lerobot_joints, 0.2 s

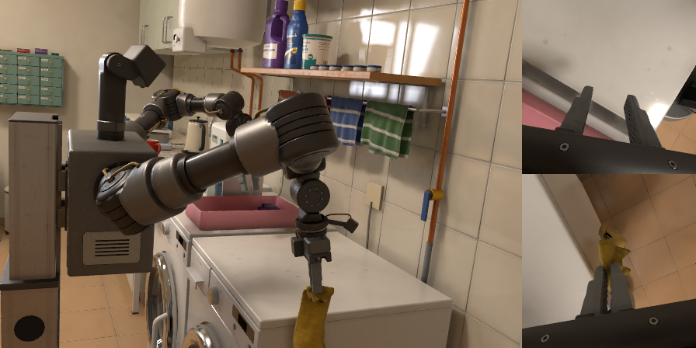R joints 131 43 -127 127 -67 9 0, 464 -314 946, 17 -4 -98, -19 -98 0, 6. L joints 126 52 -111 107 -69 28 -99, 520 300 1025, 13 -35 -93, -93 -36 0, 40. Torso joints 637. Base. Camera -50 -1242 1375, 36 92 -18, 93 -35 8
{"right_j1.pos": 130.8, "right_j2.pos": 42.7, "right_j3.pos": -127.1, "right_j4.pos": 127.3, "right_j5.pos": -67.1, "right_j6.pos": 8.7, "right_j7.pos": -0.1, "right_grip.pos": 6, "left_j1.pos": 125.8, "left_j2.pos": 52.1, "left_j3.pos": -110.6, "left_j4.pos": 106.7, "left_j5.pos": -68.7, "left_j6.pos": 28.0, "left_j7.pos": -98.6, "left_grip.pos": 36, "t1.pos": 637.1, "forward.pos": 0.0, "left.pos": 0.0, "turn_left.pos": 0.0}

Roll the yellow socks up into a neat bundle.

{"right_j1.pos": 129.0, "right_j2.pos": 39.9, "right_j3.pos": -125.9, "right_j4.pos": 127.0, "right_j5.pos": -66.3, "right_j6.pos": 8.0, "right_j7.pos": 2.6, "right_grip.pos": 6, "left_j1.pos": 125.8, "left_j2.pos": 52.1, "left_j3.pos": -110.6, "left_j4.pos": 106.7, "left_j5.pos": -68.7, "left_j6.pos": 28.0, "left_j7.pos": -98.6, "left_grip.pos": 36, "t1.pos": 637.1, "forward.pos": 0.0, "left.pos": 0.0, "turn_left.pos": 0.0}
